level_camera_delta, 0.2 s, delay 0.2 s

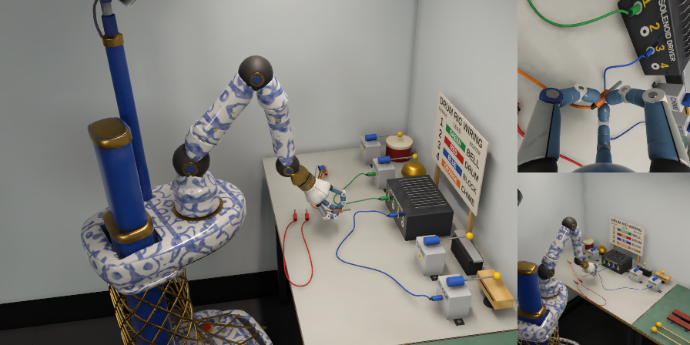R 190 1116 1535, 64 77 6, 46 -32 -83, 12, tips 0 -15 133, 10 6 131, -13 8 133. Base. Camera 1188, -3 53 85, 100 6 0

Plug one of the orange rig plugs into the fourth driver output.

R566517443501497499488t500503498i501500501m503497498 B500500500
